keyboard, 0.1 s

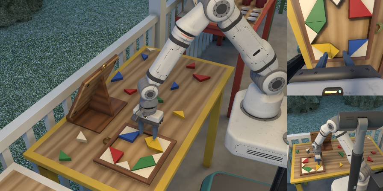R 11 900 949, 0 100 0, -88 0 47, 49. Base. Camera 960, 0 60 80, 100 1 0

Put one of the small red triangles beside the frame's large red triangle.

> d1 r4 w2
